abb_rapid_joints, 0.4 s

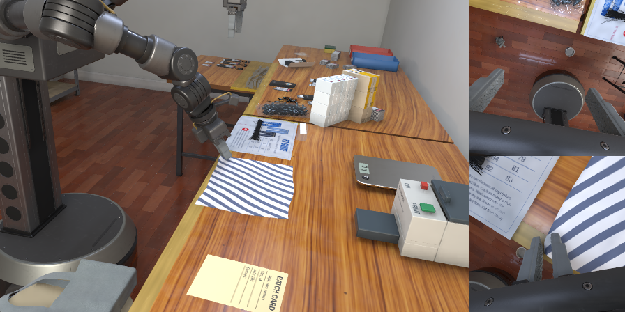R joints 101 33 -124 88 -33 3 106, 669 -212 766, 37 34 -86, 67 -74 0, 13. L joints 128 19 -121 76 -84 39 139, 585 240 1012, 0 0 -100, 0 -100 0, 110. Torso joints 579. Camera 865 -1199 1237, -15 89 -43, 98 20 7
T_ROB_R: MoveAbsJ [101.1,33.0,-123.7,87.7,-33.3,2.8,105.9], vmax, fine, tool0;
T_ROB_R: g_MoveTo 13.1;
T_ROB_L: MoveAbsJ [128.5,18.7,-121.4,75.8,-83.7,39.1,139.0], vmax, fine, tool0;
T_ROB_L: g_MoveTo 110.0;
Set_torso [579.4];

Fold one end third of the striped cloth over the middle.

T_ROB_R: MoveAbsJ [100.6,32.9,-123.9,86.0,-33.2,4.1,104.9], vmax, fine, tool0;
T_ROB_R: g_MoveTo 0.0;
T_ROB_L: MoveAbsJ [128.4,18.5,-121.6,75.4,-83.7,39.2,138.8], vmax, fine, tool0;
